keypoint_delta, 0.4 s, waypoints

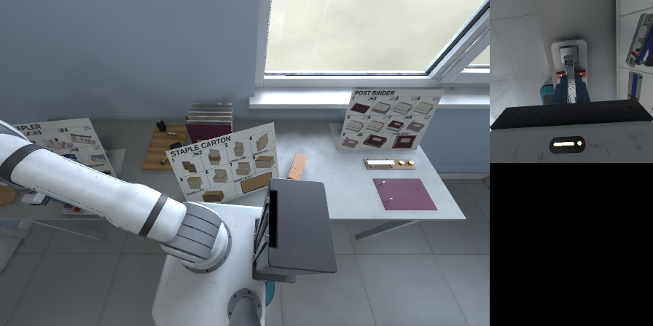R -728 707 272, 0 100 0, 2 0 100, 12. Base. Head -85 58. Camera 793, 0 85 53, 100 0 0

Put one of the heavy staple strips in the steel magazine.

R499502499500500505500500496 B500500500 E504501
